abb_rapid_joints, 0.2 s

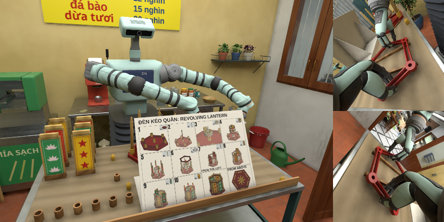R joints 96 -12 -96 56 -132 53 -147, 416 271 31, 17 -12 -98, 57 82 0, 10, tips 13 28 104, 18 51 105, 3 51 105. L joints 26 77 -33 82 135 -74 -49, 438 427 32, 0 0 -100, -43 90 0, 11, tips 13 -28 104, 18 -51 105, 4 -52 104. Torso joints 343. Base. Camera 1193 -294 510, -87 38 -33, 39 92 3
T_ROB_R: MoveAbsJ [96.4,-12.4,-96.3,55.5,-132.5,52.8,-146.6], vmax, fine, tool0;
T_ROB_R: g_MoveTo 10.5;
T_ROB_R: Set_thumb [13.1,27.6,103.9];
T_ROB_R: Set_index [17.8,50.5,104.9];
T_ROB_R: Set_middle [3.4,50.8,105.1];
T_ROB_L: MoveAbsJ [26.4,76.7,-32.6,82.1,135.5,-73.7,-48.8], vmax, fine, tool0;
T_ROB_L: g_MoveTo 11.0;
T_ROB_L: Set_thumb [13.1,-27.8,103.6];
T_ROB_L: Set_index [17.9,-50.8,105.1];
T_ROB_L: Set_middle [3.6,-51.9,104.5];
Set_torso [343.0];
Set_base [0.0,0.0,0.0];

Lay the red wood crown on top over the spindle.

T_ROB_R: MoveAbsJ [97.1,-11.8,-96.0,56.4,-132.2,53.3,-146.6], vmax, fine, tool0;
T_ROB_R: g_MoveTo 0.0;
T_ROB_R: Set_thumb [14.0,37.5,100.7];
T_ROB_R: Set_index [17.5,44.3,103.0];
T_ROB_R: Set_middle [3.5,47.5,103.9];
T_ROB_L: MoveAbsJ [26.4,77.2,-32.4,82.7,135.7,-73.8,-48.4], vmax, fine, tool0;
T_ROB_L: g_MoveTo 0.0;
T_ROB_L: Set_thumb [14.0,-35.8,101.4];
T_ROB_L: Set_index [17.5,-44.4,103.1];
T_ROB_L: Set_middle [3.6,-49.7,103.6];
